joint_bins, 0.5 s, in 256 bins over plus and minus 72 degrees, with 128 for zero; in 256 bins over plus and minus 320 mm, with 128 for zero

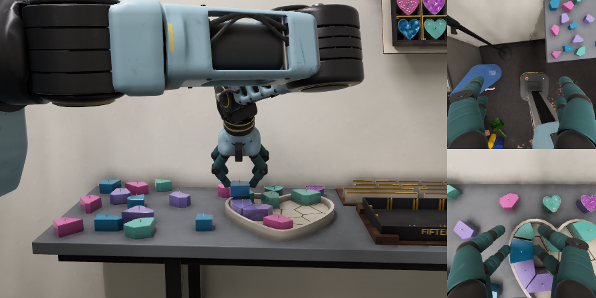R joints 90 61 -104 95 -108 50 -56, 601 -307 925, 50 7 -86, 13 -99 0, 49, tips 19 -33 131, 19 33 131, -19 26 131, -19 -26 131. L joints 127 60 -77 125 -58 110 -18, 323 200 1214, 20 0 -98, 0 -100 0, 112, tips 19 66 131, 19 -66 131, -19 -66 131, -19 66 131. Torso joints 704. Base. Camera -357 -456 1197, 96 18 -22, 19 -98 -1

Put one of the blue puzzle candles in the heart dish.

125 127 127 127 126 125 129 113 128 128 128 128 128 128 128 128 128 128 128 128 128 128 128 128 128 128 128 255 128 128 128 128 128 128 128 128 128 128 128 128 128 128 128 128
